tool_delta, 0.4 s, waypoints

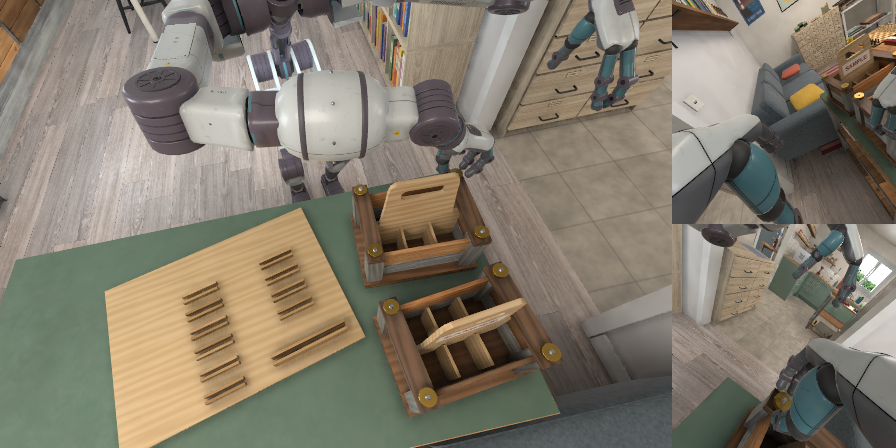R 237 610 486, 1 100 0, 96 -1 29, 32, tips 22 32 153, 34 84 155, 9 85 155. L 477 477 605, 1 100 0, -34 0 94, 119, tips 21 14 152, 30 -130 154, 6 -130 154. Camera 1523, -6 86 50, 100 7 0

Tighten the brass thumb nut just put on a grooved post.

R500500501500500500491t500505500i500494500m500494500 L500500500
